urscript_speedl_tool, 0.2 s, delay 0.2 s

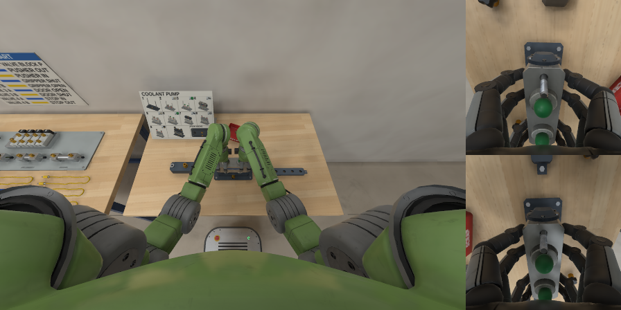R 60 730 371, 0 100 -1, 0 -1 -100, 49, tips 19 -32 146, 18 33 146, -18 33 146, -18 -32 146. L -54 732 370, 0 100 0, 0 0 100, 49, tips 19 33 146, 18 -32 146, -18 -32 146, -18 33 146. Base. Head 0 60. Camera 853, 0 87 50, 100 0 0

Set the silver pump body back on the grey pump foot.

speedl(in_tool([0.000, 0.000, 0.021, 0.00, 0.00, 0.00]), a=5) # right
rq_move(186) # right
set_thumb([0.000, 0.000, 0.000]) # right
set_index([0.000, 0.000, 0.000]) # right
set_middle([0.000, 0.000, 0.000]) # right
set_ring([0.000, 0.000, 0.000]) # right
speedl(in_tool([0.000, 0.000, 0.022, 0.00, 0.00, 0.00]), a=5) # left
rq_move(186) # left
set_thumb([0.000, 0.000, 0.000]) # left
set_index([0.000, 0.000, 0.000]) # left
set_middle([0.000, 0.000, 0.000]) # left
set_ring([0.000, 0.000, 0.000]) # left
set_base([0.000, 0.000, 0.00])
set_head([0.00, 0.00])
